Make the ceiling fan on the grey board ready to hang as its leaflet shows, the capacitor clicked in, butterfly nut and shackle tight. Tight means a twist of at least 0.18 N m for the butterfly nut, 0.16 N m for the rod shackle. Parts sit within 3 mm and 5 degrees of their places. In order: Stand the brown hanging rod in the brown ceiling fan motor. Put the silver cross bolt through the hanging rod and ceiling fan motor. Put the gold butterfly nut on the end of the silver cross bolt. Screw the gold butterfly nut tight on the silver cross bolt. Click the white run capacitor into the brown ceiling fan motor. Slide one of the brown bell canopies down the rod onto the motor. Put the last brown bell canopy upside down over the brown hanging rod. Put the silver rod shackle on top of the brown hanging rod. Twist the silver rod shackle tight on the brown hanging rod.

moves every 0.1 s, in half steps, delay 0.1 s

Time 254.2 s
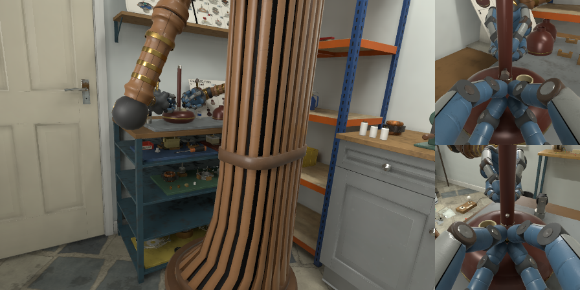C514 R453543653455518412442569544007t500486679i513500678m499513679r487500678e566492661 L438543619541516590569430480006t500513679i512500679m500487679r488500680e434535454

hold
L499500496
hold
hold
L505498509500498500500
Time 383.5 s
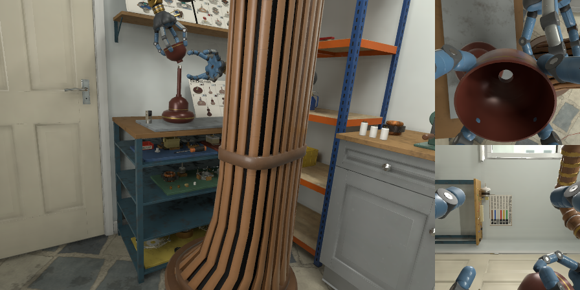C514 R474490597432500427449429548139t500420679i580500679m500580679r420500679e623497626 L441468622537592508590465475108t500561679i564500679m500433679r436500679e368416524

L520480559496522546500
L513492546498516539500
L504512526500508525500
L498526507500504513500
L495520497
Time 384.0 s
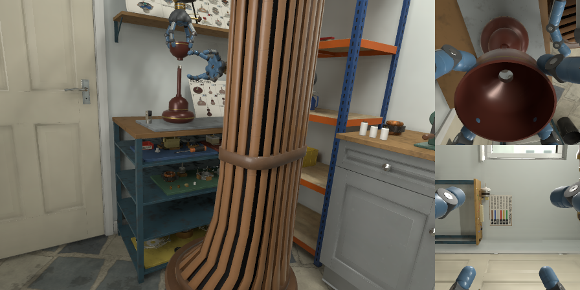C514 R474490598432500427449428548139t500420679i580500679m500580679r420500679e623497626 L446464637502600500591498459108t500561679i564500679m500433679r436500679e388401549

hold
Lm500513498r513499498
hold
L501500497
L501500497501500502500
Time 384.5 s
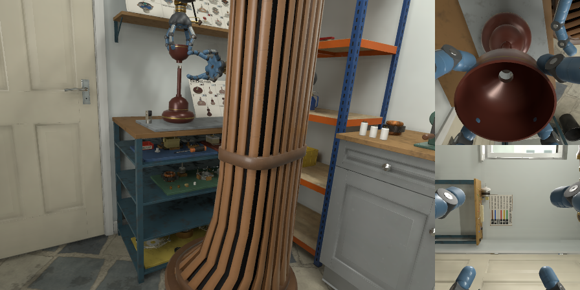C514 R474490597431500427449429548139t500420679i580500679m500580679r420500679e623497626 L445467637500600500591500458108t500561679i564500679m500433679r436500679e388402550

L503502497499500504500
L505502496499500504500
L506502498499500504500
L504502499499500504500
L503502497499500504500
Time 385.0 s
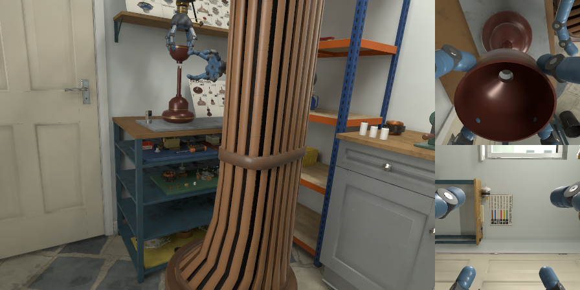C514 R474490597431500427449429548139t500420679i580500679m500580679r420500679e623497626 L446468638497600499591502458108t500561679i564500679m500433679r436500679e390401551

L503500497499500504500
L506500498499500504500
L506500498497500505500
L505500496497500505500r513498498
L503500497499500504500
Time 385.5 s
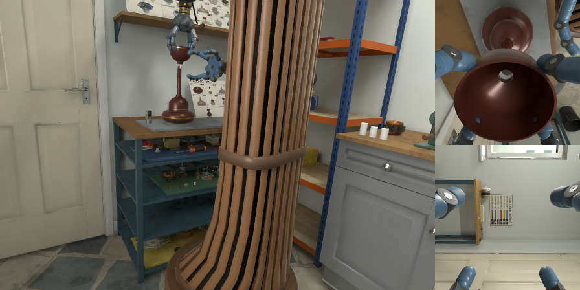C514 R474490597431500427449429548139t500420679i580500679m500580679r420500679e623497626 L447469638493600497591506458108t500561679i564500679m500433679r436500679e393400554

L503500497499500504500
L503502497499500504500e512494511
L503502497499500504500e512494511
L506502498499500504500e512498511
L506502498499500504500
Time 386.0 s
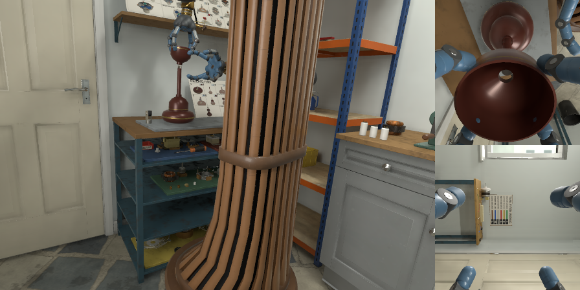C514 R474490597431500427449429548139t500420679i580500679m500580679r420500679e623497626 L447470638488599496590509458108t500561679i564500679m500433679r436500679e395398556

L503502497
L501504496499500503500
L499506496
L501506496
L501506496
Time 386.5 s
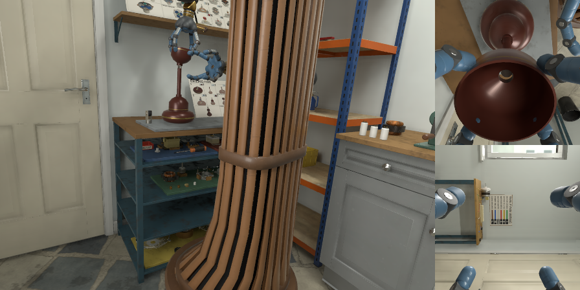C514 R474490597431500427449429548139t500420679i580500679m500580679r420500679e623497626 L448471639486599495590511458108t500561679i564500679m500433679r436500679e397399557

L501506496
L503506497
L505506496
L505506496
L503506497
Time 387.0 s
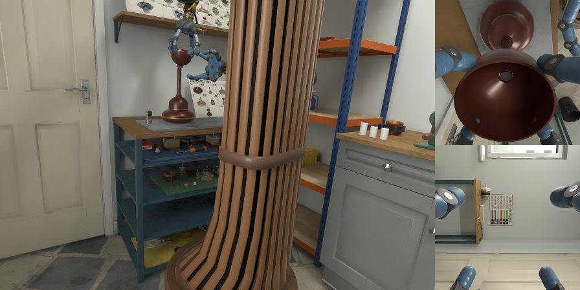C514 R474490597431500427449429548139t500420679i580500679m500580679r420500679e623497626 L449473639486599495590511458108t500561679i564500679m500433679r436500679e397400558

L501504497
L501504497
L501506497
L501506497
L499506496501500497500
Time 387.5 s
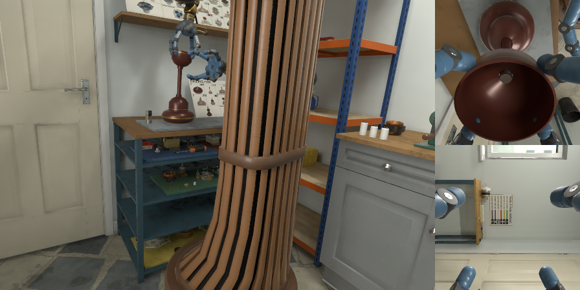C514 R474490597431500427449429548139t500420679i580500679m500580679r420500679e623497626 L449475639486599495590511458108t500561679i564500679m500433679r436500679e397401558

L498504494
L496502495501500497500
L496500495503500497500
L494500496503500495500t500494499i487497498m499513498r514498498
hold
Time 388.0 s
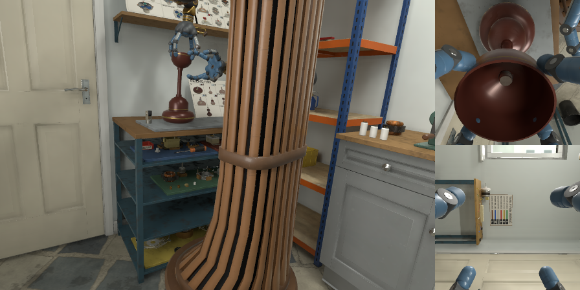C514 R474490597431500427449429548139t500420679i580500679m500580679r420500679e623497626 L449477639488599496590510458108t500561679i564500679m500433679r436500679e395403557

L496500495501500497500
L496500495501500497500
L496500495501500496500
L498502494503500495500
L496502495
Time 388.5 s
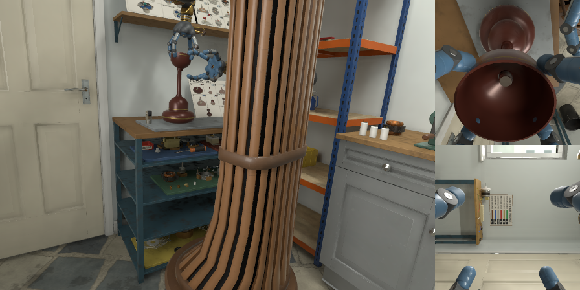C514 R474490597431500427449429548139t500420679i580500679m500580679r420500679e623497626 L447477638491600497590507458108t500561679i564499679m500433679r436500679e393404556

L496502495501500497500
L498500494501500496500e497500497
L498500494501500496500e494502494
L497500497503500497500
L496502495503500495500
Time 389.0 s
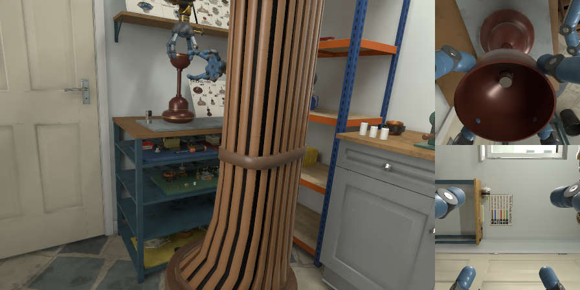C514 R474490597431500427449429548139t500420679i580500679m500580679r420500679e623497626 L447478638495600498591504458108t500561679i564499679m500433679r436500679e390405554

L496500495
L497500497501500497500
L499500496501500497500
L498500494501500496500
L499500496501500497500
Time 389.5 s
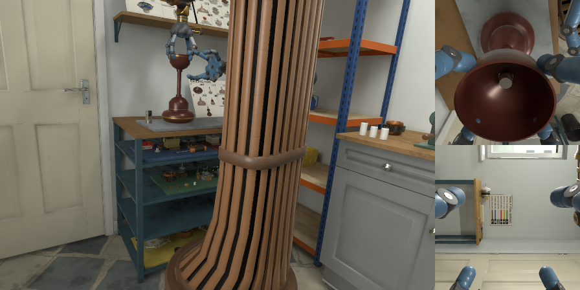C514 R474490597431500427449429548139t500420679i580500679m500580679r420500679e623497626 L446479638498600500591502458108t500561679i564499679m500433679r436500679e388406552

hold
L501498496
hold
hold
Li488499498r513497498
hold
L499498496
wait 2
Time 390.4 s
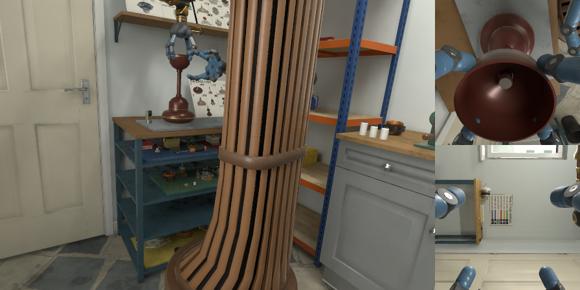C514 R474490597431500427449429548139t500420679i580500679m500580679r420500679e623497626 L446479638499600500591501458108t500561679i564499679m500433679r436499679e388407551

hold
L501510496
L501524496
L501534496
L501540496e500520506
L499544496e500522506
